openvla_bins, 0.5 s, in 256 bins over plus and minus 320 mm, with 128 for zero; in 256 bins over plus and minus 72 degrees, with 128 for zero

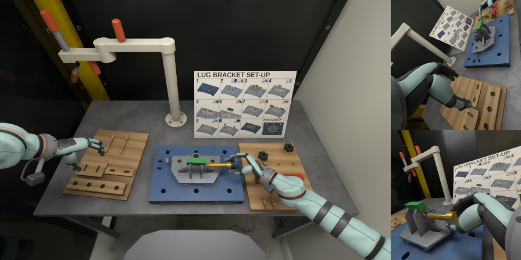R 122 125 640, -89 20 42, 1 -89 45, 18, tips 13 23 104, 20 54 105, 5 53 105. L -316 90 540, 0 63 78, -64 60 -48, 60, tips 13 -3 104, 20 -75 105, 5 -75 105. Base. Head 0 50. Camera 690, 0 -62 -78

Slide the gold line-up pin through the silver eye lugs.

125 129 128 128 125 129 11 128 128 128 128 128 128 128 128 128 128 128 128 128 128 128 189 128 128 128 128 128 128 128 128 128 128 128 128 128 128
